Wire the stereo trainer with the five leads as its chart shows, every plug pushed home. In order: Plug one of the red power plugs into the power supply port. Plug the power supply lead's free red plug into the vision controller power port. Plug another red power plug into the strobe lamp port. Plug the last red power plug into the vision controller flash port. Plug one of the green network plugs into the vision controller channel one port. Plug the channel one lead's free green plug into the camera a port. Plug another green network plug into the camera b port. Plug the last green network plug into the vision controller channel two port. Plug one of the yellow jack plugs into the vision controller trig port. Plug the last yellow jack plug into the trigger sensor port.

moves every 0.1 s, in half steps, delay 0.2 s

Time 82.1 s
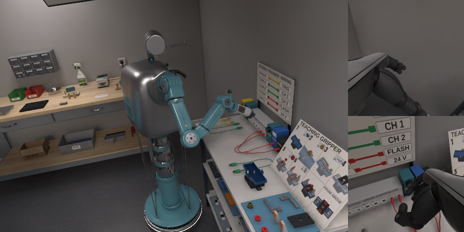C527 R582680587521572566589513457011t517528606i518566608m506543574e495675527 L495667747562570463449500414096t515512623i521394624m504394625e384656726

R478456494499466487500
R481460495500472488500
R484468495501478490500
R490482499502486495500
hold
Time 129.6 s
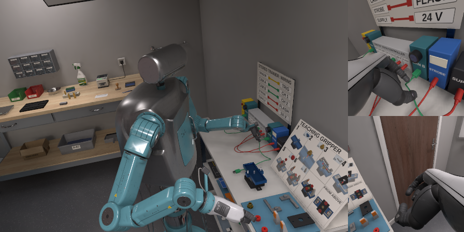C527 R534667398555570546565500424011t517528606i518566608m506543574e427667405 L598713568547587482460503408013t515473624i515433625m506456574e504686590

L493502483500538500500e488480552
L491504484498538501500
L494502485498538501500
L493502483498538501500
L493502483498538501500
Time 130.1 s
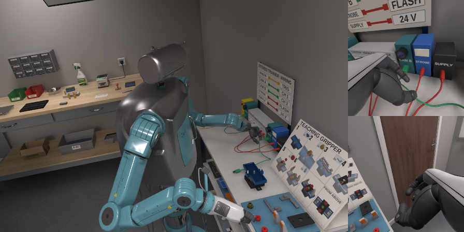C527 R534667398555570546565500424011t517528606i518566608m506543574e427667405 L596714563538587469434502425013t515473624i515433625m506456574e501683600

L493502483498538501500
L493502483497540499500
L493502483498540501500
L493502483498538501500e521460546
L495502482498538501500
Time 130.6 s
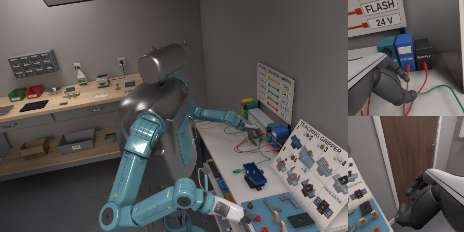C527 R534667398555570546565500424011t517528606i518566608m506543574e427667405 L594714558525587457412502453013t515473624i515433625m506456574e501676611

L495504482498538501500
L495502482498538501500
L495500482498538501500
L495502482498538501500
L495502482500538500500
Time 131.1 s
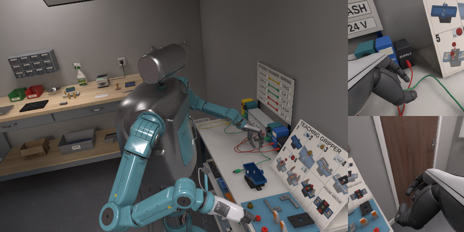C527 R534667398555570546565500424011t517528606i518566608m506543574e427667405 L591715553507586450401501486013t515473624i515433625m506456574e508665621

L494502481500538500500
L494502481498538501500
L495502482498538501500
L495502482498538501500
L495502480498538501500
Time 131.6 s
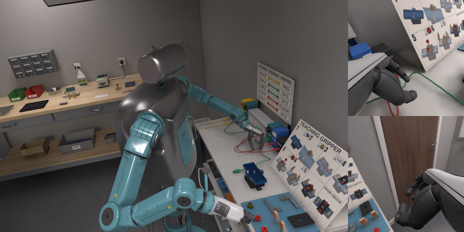C527 R534667398555570546565500424011t517528606i518566608m506543574e427667405 L589716547488586451403500525013t515473624i515433625m506456574e521653625

L495502480498538501500
L493502479498538501500
L492502477498538501500
L494500481500536500500
L495500482500530500500
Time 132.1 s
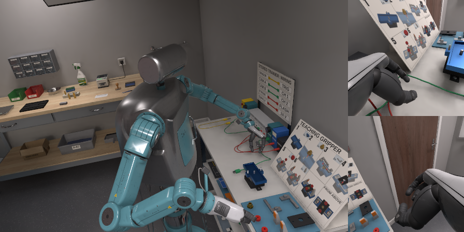C527 R534667398555570546565500424011t517528606i518566608m506543574e427667405 L587716543473585456415500553013t515473624i515433625m506456574e527653622

L496500489500520500500
hold
L500500500500502500500
L500500500
hold
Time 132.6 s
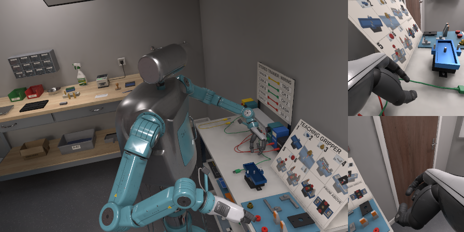C527 R534667398555570546565500424011t517528606i518566608m506543574e427667405 L586716540465585462427500568013t515473624i515433625m506456574e531656617

L499502498
L497510483
L494518464
L492524449
L491528448
L491530455
L493528467500502500500
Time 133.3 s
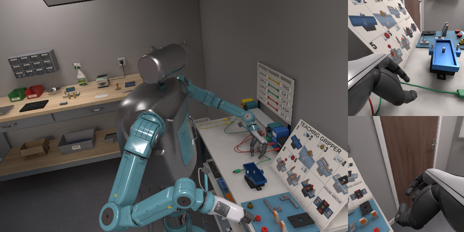C527 R534667398555570546565500424011t517528606i518566608m506543574e427667405 L584720532465585462427500568013t515473624i515433625m506456574e532661611

L496530481
L499530494
L500526500
L500518500
L500510500
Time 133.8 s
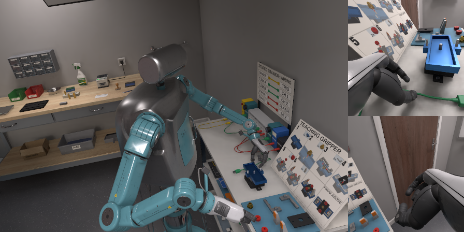C527 R534667397555570546565500424011t517528606i518566608m506543574e427667405 L583727526464585462427500569013t515473624i515433625m506456574e532665606

hold
Lt499497499i500504499
Lt500490498i501510498m500500497
Lt501483495i502516495
Lt501482495i503516495m500500497
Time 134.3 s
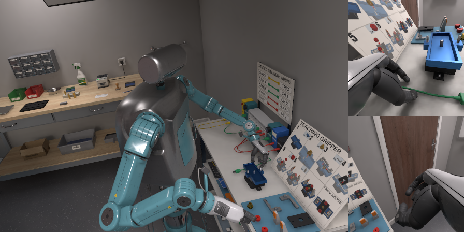C527 R534667398555570546565500424011t517528606i518566608m506543574e427667405 L583729526464585462427500568010t516471624i516437625m506456574e532665605

Lt500487496i502511496m500500497
Lm500500497
Lt500490497i501508497m500500497
Li501509497m500500497
Lt499490497i501510497m500500497
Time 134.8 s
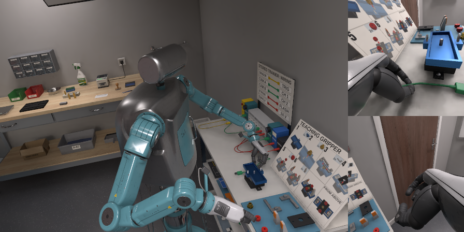C527 R534667398555570546565500424011t517528606i518566608m506543574e427667405 L583730526464585462427500569000t517461622i517446622m506456569e532666605

L497500511500496500500t500489496m500500497
L491498533500490500500t500488496i502511496m500500497
L485496552500486500500t500487496i502512496
L482496558500482500500t500490497i502509497m500499498
L478498558500480500500t499495499i500504499m500499498
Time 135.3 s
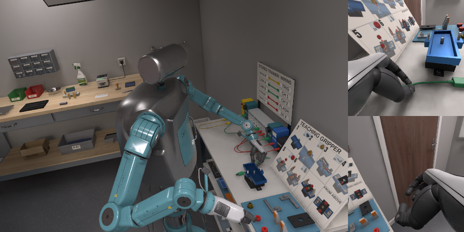C527 R534667397555570546565500424011t517528606i518566608m506543574e427667405 L582729531466585460424500565000t517461622i517446623m506456565e530665608

L475500558500478500500t499496499i500503499e468466553
L477500554500480500500e473466545
L481502545500484500500e476472534
L487502530498488501500e485482522
L494500515e492490511
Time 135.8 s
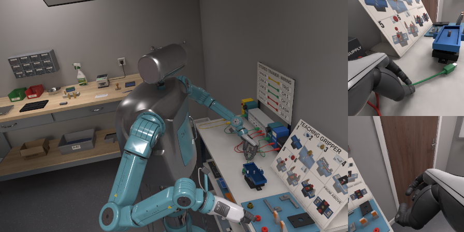C527 R534667398555570546565500424011t517528606i518566608m506543574e427667405 L576729546475586455413500549000t517461623i516446624m507455562e521656623

hold
hold
hold
hold
hold
